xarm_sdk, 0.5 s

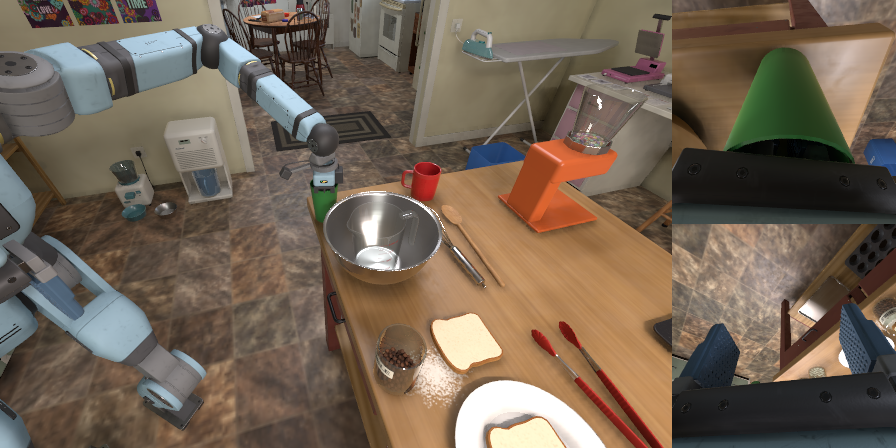R 510 32 358, 0 0 -100, 0 100 0, 94. L 430 654 67, 0 0 -100, -50 87 0, 11. Camera 804 63 592, -37 65 -66, 87 49 -1
right.set_servo_cartesian([510.2, 31.7, 357.9, 180.0, 0.0, 180.0])
right.set_gripper_position(850)
left.set_servo_cartesian([430.1, 654.1, 66.7, 179.9, 0.1, -150.0])
left.set_gripper_position(102)

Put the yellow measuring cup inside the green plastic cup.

right.set_servo_cartesian([510.1, 31.9, 357.9, 180.0, 0.0, 180.0])
left.set_servo_cartesian([429.9, 653.6, 65.2, 179.9, 0.1, -150.0])
left.set_gripper_position(48)
